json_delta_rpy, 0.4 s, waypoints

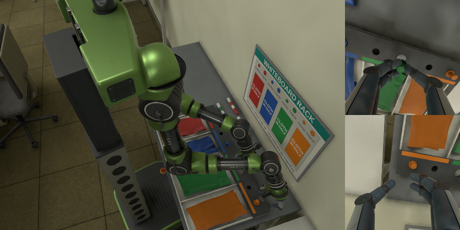R 400 -510 116, 0 0 -100, -8 100 0, 29, tips 0 -24 146, 12 23 147, -12 23 146. L 412 -319 90, 0 0 -100, 3 -100 0, 4, tips 0 11 145, 12 -10 146, -12 -11 146. Base. Camera -95 -694 1227, 25 57 -78, 88 -46 -6

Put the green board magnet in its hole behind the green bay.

{"right": {"position": {"x": 0.0, "y": 0.0, "z": 0.1}, "index": {"index_x": 0.0, "index_y": 0.3, "index_z": 0.7}, "middle": {"middle_x": 0.0, "middle_y": -0.2, "middle_z": 0.5}}, "left": {"position": {"x": -1.5, "y": 1.0, "z": -21.3}, "grip": 0.00, "thumb": {"thumb_x": 0.0, "thumb_y": -7.7, "thumb_z": -3.2}, "index": {"index_x": 0.0, "index_y": 6.3, "index_z": -2.1}, "middle": {"middle_x": 0.0, "middle_y": 6.1, "middle_z": -2.0}}, "base": {"forward": 0.1, "left": 0.0, "turn_left": 0.0}}
